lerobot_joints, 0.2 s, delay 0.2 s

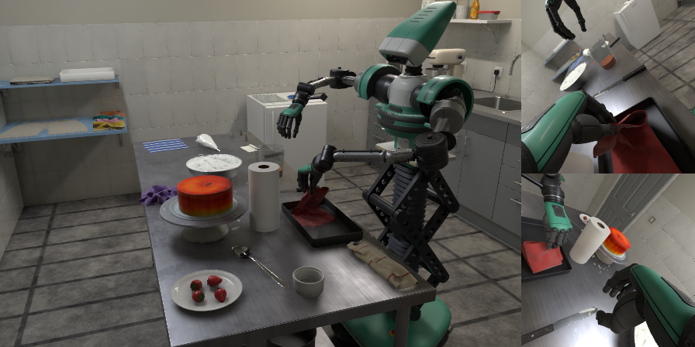R joints 31 90 -31 131 82 -43 10, 420 -229 1094, 14 10 -99, 81 56 17, 32, tips 15 23 124, 21 70 126, 4 71 125, -12 71 122, -28 73 109. L joints 67 45 -83 95 109 -47 -55, 448 38 952, 0 -18 -98, -5 98 -18, 0, tips 16 -43 126, 22 -55 126, 4 -50 127, -13 -47 122, -27 -49 110. Torso joints 351. Base. Camera 1142 1490 1594, -30 -89 -34, -95 33 -1
{"right_j1.pos": 31.4, "right_j2.pos": 89.5, "right_j3.pos": -30.5, "right_j4.pos": 131.1, "right_j5.pos": 81.6, "right_j6.pos": -43.0, "right_j7.pos": 10.2, "right_grip.pos": 33, "right_thumb_x.pos": 15.1, "right_thumb_y.pos": 23.3, "right_thumb_z.pos": 124.3, "right_index_x.pos": 21.1, "right_index_y.pos": 70.3, "right_index_z.pos": 125.5, "right_middle_x.pos": 3.8, "right_middle_y.pos": 70.6, "right_middle_z.pos": 125.4, "right_ring_x.pos": -12.4, "right_ring_y.pos": 70.6, "right_ring_z.pos": 121.5, "right_little_x.pos": -27.5, "right_little_y.pos": 72.8, "right_little_z.pos": 109.0, "left_j1.pos": 67.2, "left_j2.pos": 45.0, "left_j3.pos": -82.5, "left_j4.pos": 94.8, "left_j5.pos": 109.4, "left_j6.pos": -47.0, "left_j7.pos": -54.5, "left_grip.pos": 0, "left_thumb_x.pos": 15.8, "left_thumb_y.pos": -42.8, "left_thumb_z.pos": 125.7, "left_index_x.pos": 22.5, "left_index_y.pos": -55.0, "left_index_z.pos": 126.4, "left_middle_x.pos": 3.8, "left_middle_y.pos": -50.1, "left_middle_z.pos": 126.9, "left_ring_x.pos": -12.8, "left_ring_y.pos": -47.0, "left_ring_z.pos": 122.0, "left_little_x.pos": -27.2, "left_little_y.pos": -48.8, "left_little_z.pos": 109.6, "t1.pos": 350.7, "forward.pos": 0.0, "left.pos": 0.0, "turn_left.pos": 0.0}

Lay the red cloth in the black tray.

{"right_j1.pos": 31.4, "right_j2.pos": 89.6, "right_j3.pos": -30.5, "right_j4.pos": 131.2, "right_j5.pos": 81.6, "right_j6.pos": -43.0, "right_j7.pos": 10.3, "right_grip.pos": 34, "right_thumb_x.pos": 14.8, "right_thumb_y.pos": 23.2, "right_thumb_z.pos": 124.3, "right_index_x.pos": 20.8, "right_index_y.pos": 70.7, "right_index_z.pos": 125.9, "right_middle_x.pos": 3.8, "right_middle_y.pos": 70.5, "right_middle_z.pos": 125.5, "right_ring_x.pos": -12.9, "right_ring_y.pos": 70.2, "right_ring_z.pos": 121.5, "right_little_x.pos": -27.3, "right_little_y.pos": 72.6, "right_little_z.pos": 108.8, "left_j1.pos": 63.4, "left_j2.pos": 48.1, "left_j3.pos": -80.0, "left_j4.pos": 94.7, "left_j5.pos": 113.3, "left_j6.pos": -46.3, "left_j7.pos": -60.2, "left_grip.pos": 0, "left_thumb_x.pos": 17.0, "left_thumb_y.pos": -68.8, "left_thumb_z.pos": 115.2, "left_index_x.pos": 20.2, "left_index_y.pos": -40.4, "left_index_z.pos": 120.3, "left_middle_x.pos": 4.7, "left_middle_y.pos": -41.5, "left_middle_z.pos": 122.8, "left_ring_x.pos": -12.8, "left_ring_y.pos": -47.0, "left_ring_z.pos": 122.1, "left_little_x.pos": -27.1, "left_little_y.pos": -48.8, "left_little_z.pos": 109.6, "t1.pos": 350.7, "forward.pos": 0.0, "left.pos": -0.1, "turn_left.pos": 0.0}
